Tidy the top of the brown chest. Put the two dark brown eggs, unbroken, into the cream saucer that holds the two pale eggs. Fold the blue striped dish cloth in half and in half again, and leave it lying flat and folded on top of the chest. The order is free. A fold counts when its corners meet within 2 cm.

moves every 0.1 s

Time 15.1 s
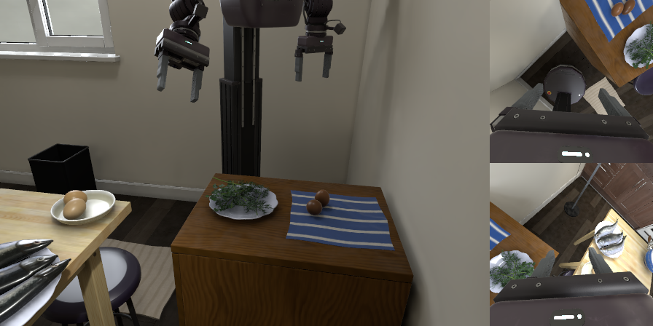C524 R465543430496573432419458459066e414457523 L552552531500600500418500443110e586427574

R544504484485506492500
R542502489487509491500
R543500494489511490500
R545499500492512490500
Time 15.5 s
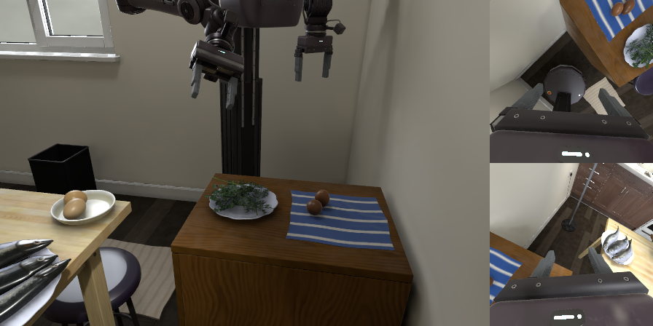C524 R481544425495562422410464476066e417490522 L552552531500600500417500444110e586427574

R546499505495513490500
R545499510498514490500
R543499514500514490500
R541500517503513490500
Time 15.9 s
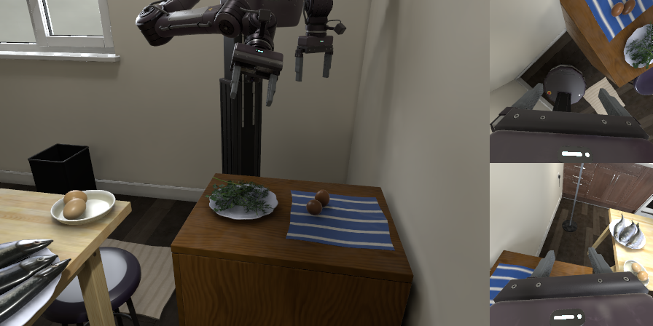C524 R504544429487561422402479500066e433511520 L553552531500600500418500443110e586427574

R539502520506512491500
R536505521509510492500
R534510520513506493500
R534513520515504494500
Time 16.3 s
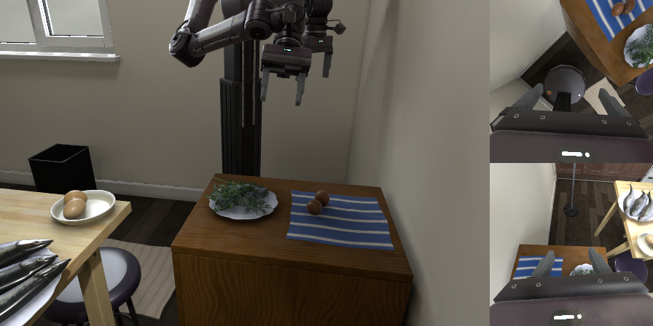C524 R517547437485573433401489510066e455527523 L552552531500600500417500443110e586427574

R534514520516503494500
R534514520516503494500
R533513520516504494500
R533513520516504494500
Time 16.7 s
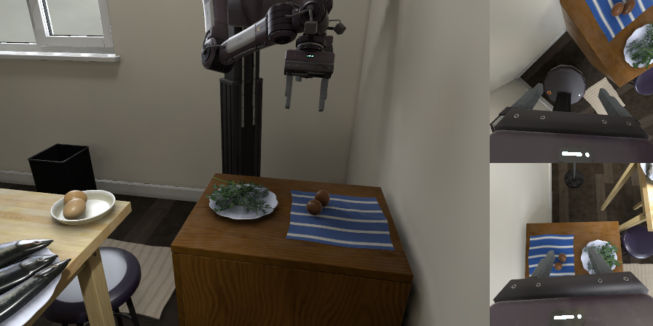C524 R534555446490590457401496514066e477533528 L552552531500600500417500443110e586427573

R532512520515503494500
R526509516512503494500
R518506512508502496500
R510502507504501498500
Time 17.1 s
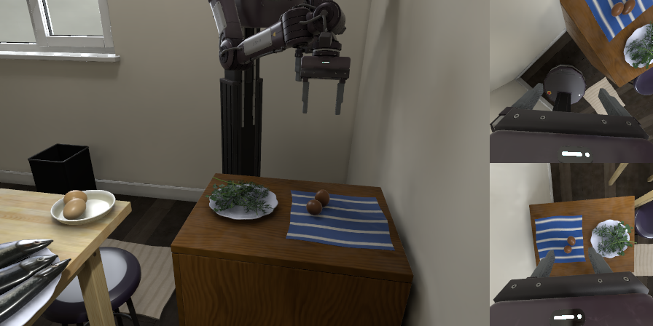C524 R544559452495596473401500517066e491533531 L552552531500600500418500443110e586427573

hold
hold
hold
hold
R500499502
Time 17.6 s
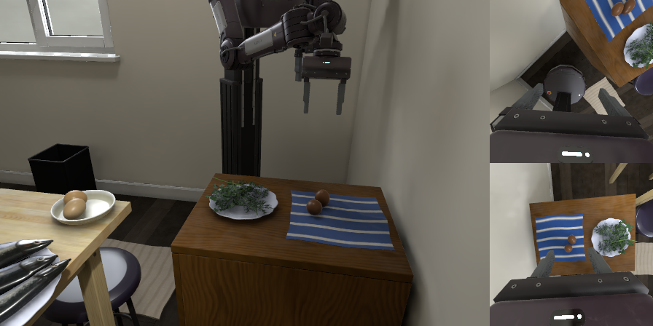C524 R545559452496596473402500517066e491532531 L552552531500600500417500444110e586427573

R500498503
hold
hold
hold
R500501502 L500501502
